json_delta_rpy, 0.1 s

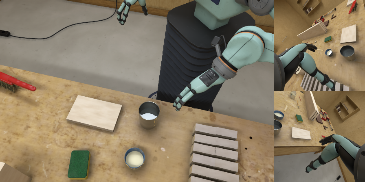R 405 15 312, 0 0 -100, 100 0 0, 81, tips 13 -10 103, 18 89 104, 3 90 105. L 413 373 269, 4 -7 -100, -100 -7 -4, 81, tips 13 25 95, 18 -101 97, 3 -102 98. Camera 727 593 806, -28 -49 -82, -87 50 0

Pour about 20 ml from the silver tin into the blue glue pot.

{"left": {"position": {"x": 0.2, "y": -3.8, "z": -6.9}, "rotation": {"roll": -1.5, "pitch": -1.1, "yaw": 1.3}, "index": {"index_x": -0.1, "index_y": 2.9, "index_z": 0.9}, "middle": {"middle_x": 0.0, "middle_y": 2.0, "middle_z": 0.7}}}
